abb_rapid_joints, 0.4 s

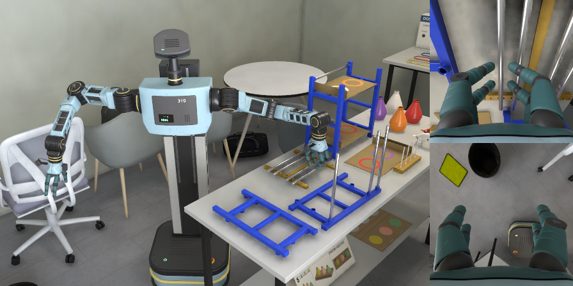R joints 87 119 -113 115 -110 61 2, 251 -559 -6, 8 -15 -99, -100 0 -8, 112, tips 19 -66 131, 19 66 131, -19 66 131, -19 -66 131. L joints -54 39 73 101 65 -102 7, 138 634 51, 0 -1 -100, -71 -71 1, 20, tips 19 18 131, 19 -18 131, -19 -19 131, -19 18 131. Torso joints 656. Base. Camera 1833 323 1063, -88 -8 -47, -7 100 -4
T_ROB_R: MoveAbsJ [86.9,119.2,-113.0,115.2,-109.6,61.5,2.4], vmax, fine, tool0;
T_ROB_R: g_MoveTo 111.7;
T_ROB_R: Set_thumb [18.6,-65.9,131.1];
T_ROB_R: Set_index [18.6,65.9,131.1];
T_ROB_R: Set_middle [-18.6,65.8,131.2];
T_ROB_R: Set_ring [-18.6,-65.7,131.2];
T_ROB_L: MoveAbsJ [-54.1,39.4,72.6,101.1,64.6,-101.7,7.2], vmax, fine, tool0;
T_ROB_L: g_MoveTo 20.4;
T_ROB_L: Set_thumb [18.7,18.4,131.1];
T_ROB_L: Set_index [18.6,-18.2,130.8];
T_ROB_L: Set_middle [-18.6,-18.6,131.0];
T_ROB_L: Set_ring [-18.6,18.3,131.0];
Set_torso [655.8];
Set_base [0.0,0.0,0.0];

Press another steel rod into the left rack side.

T_ROB_R: Set_thumb [18.6,-65.8,131.2];
T_ROB_R: Set_index [18.6,65.7,131.2];
T_ROB_R: Set_middle [-18.6,65.7,131.2];
T_ROB_L: MoveAbsJ [-53.2,38.4,69.2,99.7,63.0,-98.3,6.5], vmax, fine, tool0;
T_ROB_L: Set_index [18.6,-18.6,130.8];
T_ROB_L: Set_middle [-18.6,-19.1,131.0];
